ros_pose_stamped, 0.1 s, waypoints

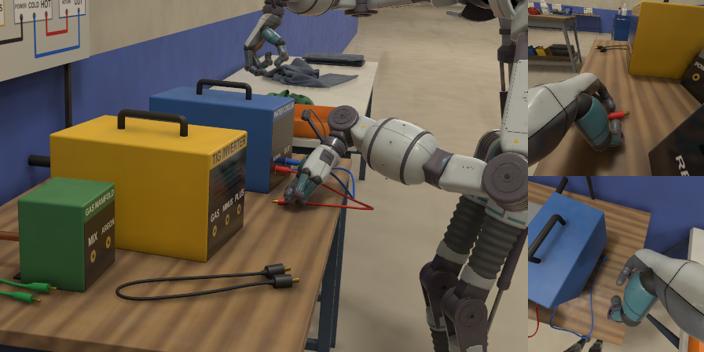R 569 -260 1087, -37 48 -79, 77 -32 -56, 14, tips 24 34 133, 26 82 135, 9 54 93. L 588 182 829, 57 -7 -82, -12 -99 0, 13, tips 24 -34 133, 26 -82 135, 9 -54 93. Base. Camera 917 1919 1382, -15 -95 -27, -99 14 5
right_pose: {position: {x: 0.5687, y: -0.2600, z: 1.0865}, orientation: {x: -0.811, y: -0.489, z: 0.039, w: 0.319}}
right_gripper: {position: 0.0137}
right_thumb: {thumb_x: 0.0236, thumb_y: 0.0342, thumb_z: 0.1333}
right_index: {index_x: 0.0261, index_y: 0.0822, index_z: 0.1354}
right_middle: {middle_x: 0.0087, middle_y: 0.0543, middle_z: 0.0927}
left_pose: {position: {x: 0.5876, y: 0.1818, z: 0.8287}, orientation: {x: 0.952, y: -0.058, z: 0.301, w: 0.019}}
left_gripper: {position: 0.0131}
left_thumb: {thumb_x: 0.0238, thumb_y: -0.0344, thumb_z: 0.1334}
left_index: {index_x: 0.0257, index_y: -0.0819, index_z: 0.1349}
left_middle: {middle_x: 0.0087, middle_y: -0.0539, middle_z: 0.0931}
base: {forward: 0.0000, left: 0.0000, turn_left: 0.000}

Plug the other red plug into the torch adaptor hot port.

right_pose: {position: {x: 0.5689, y: -0.2609, z: 1.0861}, orientation: {x: -0.811, y: -0.489, z: 0.039, w: 0.319}}
left_pose: {position: {x: 0.5874, y: 0.1822, z: 0.8216}, orientation: {x: 0.952, y: -0.054, z: 0.302, w: 0.018}}
base: {forward: 0.0001, left: -0.0001, turn_left: 0.000}
